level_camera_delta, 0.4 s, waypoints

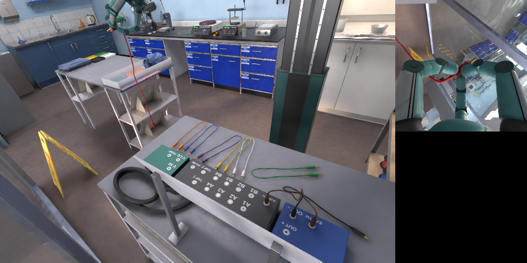R -285 93 715, -67 68 -29, -59 -73 -34, 9, tips 0 -15 137, 8 5 134, -12 7 138. Base. Camera 1503, -7 60 79, 99 12 0

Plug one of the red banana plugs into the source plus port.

R520495446485548496491t500503498i500499500m504497497 B500500500
